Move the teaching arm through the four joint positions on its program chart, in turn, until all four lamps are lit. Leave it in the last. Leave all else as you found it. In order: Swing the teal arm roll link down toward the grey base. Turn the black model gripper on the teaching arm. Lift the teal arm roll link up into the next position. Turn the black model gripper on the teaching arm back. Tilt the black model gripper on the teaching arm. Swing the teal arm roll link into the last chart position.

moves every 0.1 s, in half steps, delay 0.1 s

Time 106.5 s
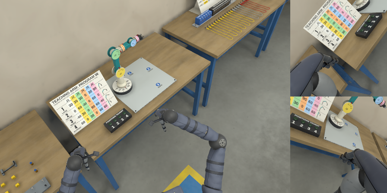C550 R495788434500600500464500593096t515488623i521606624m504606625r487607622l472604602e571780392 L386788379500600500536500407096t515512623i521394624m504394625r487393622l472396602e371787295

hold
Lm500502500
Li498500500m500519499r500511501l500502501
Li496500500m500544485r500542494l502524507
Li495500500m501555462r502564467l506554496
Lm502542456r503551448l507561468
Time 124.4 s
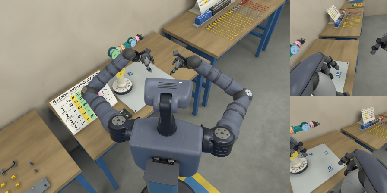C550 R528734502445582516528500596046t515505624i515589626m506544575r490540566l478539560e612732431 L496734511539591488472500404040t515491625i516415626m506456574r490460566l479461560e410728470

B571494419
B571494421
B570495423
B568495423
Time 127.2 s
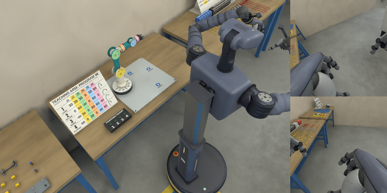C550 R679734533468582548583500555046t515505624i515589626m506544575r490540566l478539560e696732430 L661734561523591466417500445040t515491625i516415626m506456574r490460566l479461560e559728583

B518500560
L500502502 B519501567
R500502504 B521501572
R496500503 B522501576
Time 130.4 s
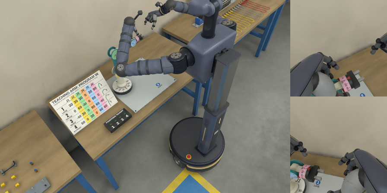C550 R481734614455582464438500578046t515505624i515589626m506544575r490540566l478539560e584732640 L455734594532591525562500422040t515491625i516415626m506456574r490460566l479461560e442728491

L504500500 B504502515
R504498502 B503502510
hold
R502500500
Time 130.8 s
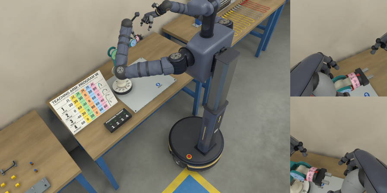C550 R476734612457582463435500576046t515505624i515589626m506544575r490540566l478539560e580732641 L451734590531591527565500424040t515491625i516415626m506456574r490460566l479461560e442728488

L502498500
hold
hold
hold
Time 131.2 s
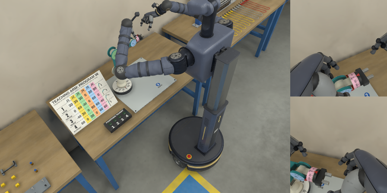C550 R477734612457582463435500576046t515505624i515589626m506544575r490540566l478539560e580732641 L452734590531591527565500424040t515491625i516415626m506456574r490460566l479461560e442728488

hold
hold
hold
R489510495500498500500 L491498493500498500500 B500500500
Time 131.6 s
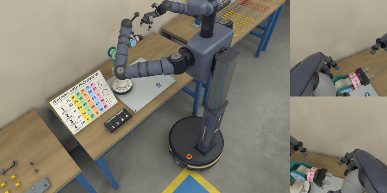C550 R476734612457582463435500576046t515505624i515589626m506544575r490540566l478539560e579732641 L451734590530591527565500424040t515491625i516415626m506456574r490460566l479461560e442728488

R475522489500496500500 L482500486500496500500
R462536481500494500500 L476516485500496500500
R457542476500494500500 L477532489500496500500
R466540480 L490540499
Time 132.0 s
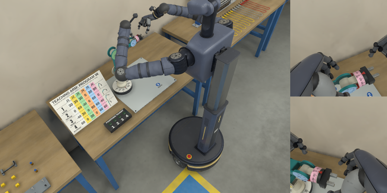C550 R469741608458582461432500573046t515505624i515589626m506544575r490540566l478539560e574735638 L447737587530591527567500426040t515491625i516415626m506456574r490460566l479461560e442729484

R480534483 L507540507
R487528488 L515534512
R493522491t500506500i500497500 L515528510t500496500i500504500
R495514493t500513500i500489500 L507518507t500489500i500512500
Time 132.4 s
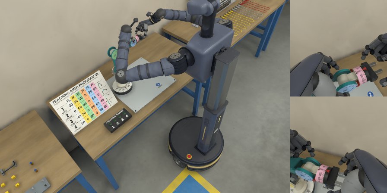C550 R466747605458582461432501573045t515506624i516589626m506544575r490540566l478539560e572739636 L449744589529592527568500426039t515490625i516416626m506456574r490460566l479461560e442733484

R495508493t500513500 L502510502t500489500
Rt500511500i500489500 L500504500t500490500i500512500
Rt500498500i500499500 Lt500491500i499500500
Rt501510499i501488498m500500498r500500499l500500499 Lt500497499i500506499
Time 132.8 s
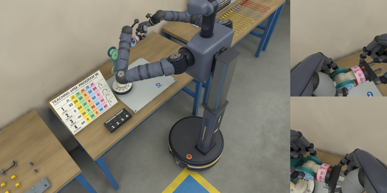C550 R465748605458582461432500573033t515514624i515580626m506544575r490540566l478539560e571739636 L449746590529591528568500426025t515480625i515424626m506456574r490460566l479461560e442733484

Rt502524495i502475494m500500497r500500497l501500497 Lt501485496i502519495m500500497r500500498l500499498
Rt503534491i504466490m500500497 Lt503473491i504532490r500500497l501500497
R500500500502500502500i504468491m500500497r500500497 Lt503469489i504534488m500500497l501500497
R502502498509500509500t503536490i504466490m500500497r500500497l501500498 Lt503467489i505535488m500500497r500500497l501500497
R502506496516502518500m500500497l501500498 Lm500500497r500500497
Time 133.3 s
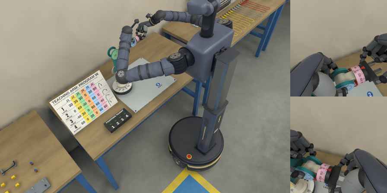C550 R465748605457582462432499573030t515516624i516578625m506544571r490540563l479539557e572740636 L449746590529591528568500426022t514479624i514426625m506456571r490460563l479461557e442733484

R504512497525504529500m500500497r500500497l500500498 Lm500500497l500500498
R505516495530506536500t503535490m500500497r500500497l500500498e530540500 Lm500500497r500500497l500500498
R505516495532508538500
R505516495532510538500t504535490m500500497r500501497l500501498 Lm500500497r500499497l500499498
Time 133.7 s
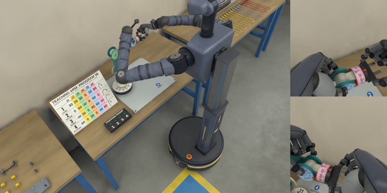C550 R465750604439576478438470572030t514516624i515578625m506544567r490540559l479539554e578748636 L449746590529592528568500427022t515479624i515426625m506456567r490460560l479461554e442733484

R503518494532514538500
R501518494529516540500m501500497l500501498 L500498500500500498500m500500497l500499498
R501520494527518540500e509570463 Lm500499498r500499498
R499520494527520540500m500501498r499501499l500501499e503564460
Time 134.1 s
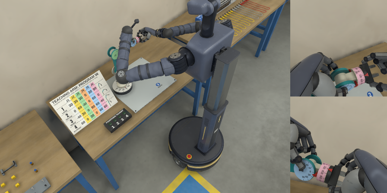C550 R465753604419558500457440567030t514515624i515578625m506544564r490540557l479541552e581763629 L449746590530591528568500427022t515479624i515426625m506456564r490459558l478459552e442733484

R499520494527522540500e498562453
R497520494525524539500e492558449 Lm500500499r499498499l500499499
R495520491523524541500r500502499e483550445
R495520493523526541500e474540446
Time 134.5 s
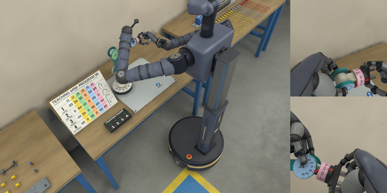C550 R465756603408531522487419558031t514515624i515578625m506545562r490541556l478541551e579774619 L449746590530591528568500427023t515478624i515426625m506455563r490458556l478459551e442733484

R495520493521528539500e463532443
R493518493519528539500e455524442 L502500498500500500500
R493516493516526534500e452514446
R493512493512522530500
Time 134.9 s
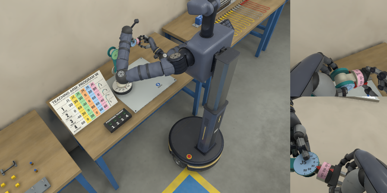C550 R464759602409500542521412544031t514516624i515578625m506545562r490543556l478541551e572779608 L449746590530591528568500427023t515478624i515426625m506455562r490457556l478458551e442733484

R495508495509518521500
R496506498506512515500
R496502500503506508500 L502498498
hold
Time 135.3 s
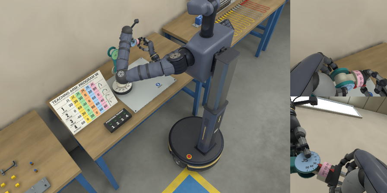C550 R464760601415484551537414535031t514516624i515578625m506545562r490543556l478541551e566780602 L449746590530591528568500427023t515478624i515426625m506455562r490457556l478458551e442733484

hold
R500498500t504527494i503474494
R502500498500500500500t501509499i501491499 L502500500500500500500
Rt500499500i500501500
Rt500498500i500502500
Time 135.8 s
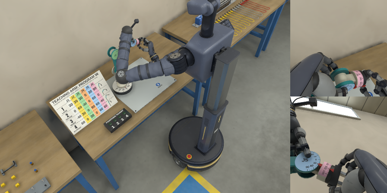C550 R464760601415484550537414535032t514515624i515579625m506545562r490543556l478541551e566780603 L449746590530591528568500427023t515479624i515426625m506455562r490457556l478458551e442733484

Rt500497500i500503500
R504500499t500496500i500503500
R511502495t501489500i500510500m500499505r500498504l500500503
R519502492t501492500i500508500m500498507r500499504l500499503
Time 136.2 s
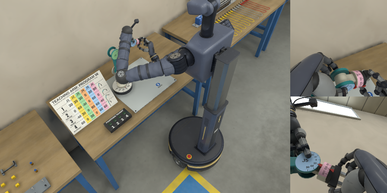C550 R464761600415484551537414535040t514509624i515585625m506545563r490542556l478541552e567780602 L449746590530591528568500427023t515479624i515426625m506455562r490457556l478458551e442733484

R528504485i500504500m500499508r500498507l501498506
R535506480m500500506l500499503 L502502502
R526506485m500500505r500500504l500500503 L504514513493496507500
R515506496t500501500r500500502l500500502 L507528527486490512500
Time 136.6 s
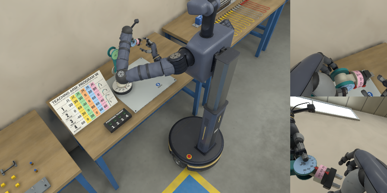C550 R470761597415484551537414535047t515504624i515589625m506543572r490541563l478540557e571783603 L449747590527592527569500428023t514479624i515427625m506455562r490457556l478458551e442733486

R512510503m500500502r500500502 L507544543480486518500
R515512506 L506556553475484523500
R519514506r500500502l501500501 L504558553473484525500
R522514505 L498560546471484525500
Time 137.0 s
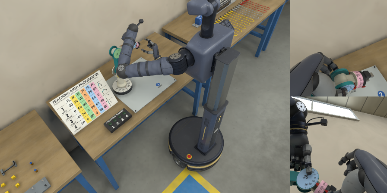C550 R473764597415484551537414535046t515505624i515589625m506543574r490540565l478540559e574784603 L448757598511599513577500436023t514480624i515427625m506455562r490457556l478458551e443734501

R524516501 L491560539471482525500
R524518501500502498500l500499501 L486562534471482523500e520494579
R524520501 L480562532469482520500
R524518503 L476562531467482520500
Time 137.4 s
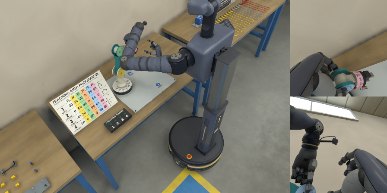C550 R479767597416484551537414534046t515505624i515589625m506543574r490541566l479539560e578786604 L444769604494599491585500447023t514480624i515427625m506455562r490457556l478458551e448733518

R524518503 L476564527468482518500
R524518503 L473564521468482518500
R520516502 L470562514466482518500
R518514500 L466560512466484516500
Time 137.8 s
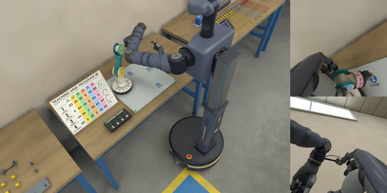C550 R484771597416484551537414534046t515505624i515589625m506543574r490541566l479539560e582787605 L439781607485593465591500459023t514480624i515427625m506455562r490457556l478458551e456735534

R514512500 L469554508468486512500
R508510501 L473546503475486509500
R504506502 L480536500481490508500
L484526498487494504500
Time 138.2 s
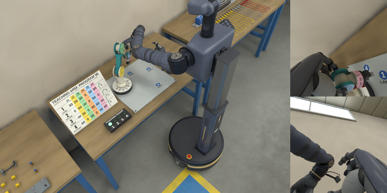C550 R487773597416484551537414534046t515505624i515589625m506543574r490541566l479539560e584788605 L433789607483583447595500469023t514480624i515427625m506455562r490457556l478458551e466737545

L490518499494498503500
hold
hold
L498506500500500498500
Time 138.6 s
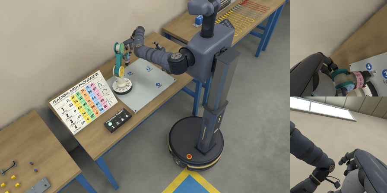C550 R487773597416484551537414534046t515505624i515589625m506543574r490541566l479539560e584788605 L432791607482581444595501470023t514480624i515427625m506455562r490457556l478458551e467738547

hold
Lt505466489i505533488
hold
hold
R498502502
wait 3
R500506502498502500500 L517506512504506499500
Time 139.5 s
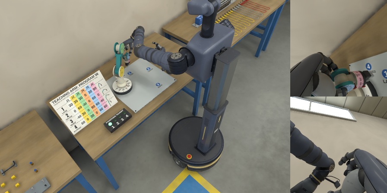C550 R486773597416484551537414534046t515505624i515589625m506543574r490541566l479539560e584788605 L432791607483581444595500470023t514480624i514427625m506455562r490457556l478458551e467738547

R500512504494504499500 L537504525513512496500
R501524508488508502500 L562502538519520492500e489500489
R504536515483510504500 L575502544522526489500
R507550521475514505500 L583502545524528487500
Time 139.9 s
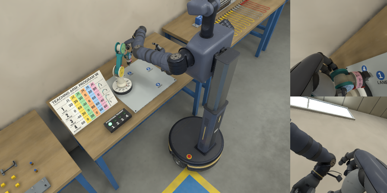C550 R486777597418487556539416538046t515505624i515589625m506543574r490541566l479539560e583790600 L440791611480586454592500461023t513479624i514427625m506455562r490457556l478458551e465738544

R507560525469518506500e484516454 L584502537524526487500
R505568525465520508500e483520441 L586502525522526485500
R505574525463522509500e484520432 L585502517520526482500
R507578527461524509500e477512439 L588500509520528482500
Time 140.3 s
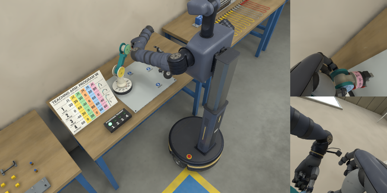C550 R488791603427497568549429550046t515505624i515589625m506543574r490541566l479539560e580794588 L455791616481594472583500445023t512479624i514427625m506455562r490457556l478458551e461741538

R507574527461522507500e469500460 L588498505520528482500
R507560523467518506500e470494478 L581500500518524484500
R506544517475514505500e478494483 L571500499514520486500t508467489
R504528513484508502500 L556502501510516487500
